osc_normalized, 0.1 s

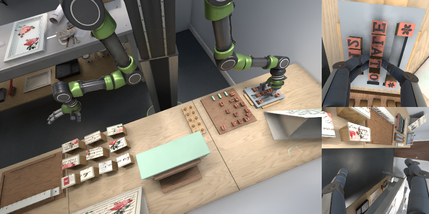R 217 -594 1083, 26 -72 -65, 22 -61 76, 126, tips 0 -75 146, 12 74 147, -12 74 147. L 166 689 893, -4 0 -100, 98 19 -4, 24, tips 0 20 145, 12 -20 146, -12 -20 146. Base. Camera 611 -22 1799, -46 -2 -89, 15 98 -10

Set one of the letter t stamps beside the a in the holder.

[0.000, 0.000, 0.000, 0.000, 0.000, 0.000, -1.00, 0.000, 0.000, 0.000, 0.000, 0.000, 0.000, 0.000, 0.000, 0.000, -0.003, 0.004, -0.003, 0.000, 0.000, 0.000, 0.86, 0.000, 0.000, 0.000, 0.000, 0.000, 0.000, 0.000, 0.000, 0.000, 0.000, 0.000, 0.000]
